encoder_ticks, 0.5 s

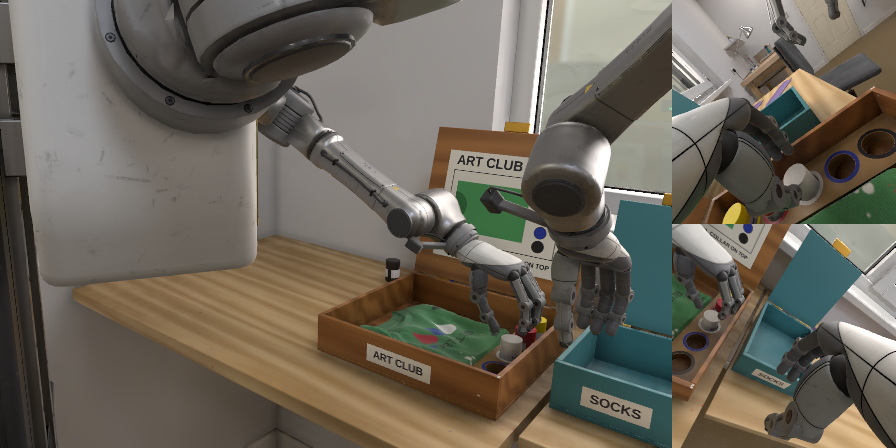R joints 103 41 -116 117 -138 48 -74, 542 -71 177, 0 0 -100, 95 30 0, 49, tips 13 18 134, 25 84 135, 7 83 135, -11 84 131. L joints 54 58 -86 105 63 -8 2, 615 132 83, 14 -27 -95, -42 85 -31, 37, tips 14 -24 134, 25 -76 135, 7 -78 135, -11 -74 132. Torso joints 796. Base. Camera -4 -558 471, 39 89 -25, 92 -40 2
3225,2520,725,3377,479,2597,1205,49,13,18,134,25,84,135,7,83,135,-11,84,131,2659,2705,1075,3241,2768,1954,2073,37,14,-24,134,25,-76,135,7,-78,135,-11,-74,132,796,0,0,2048

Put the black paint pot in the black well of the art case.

3225,2520,725,3377,479,2597,1205,49,13,18,134,25,84,135,7,83,135,-11,84,131,2689,2738,1083,3286,2780,1930,2095,37,15,-24,134,25,-77,135,6,-78,135,-11,-78,132,796,0,0,2048
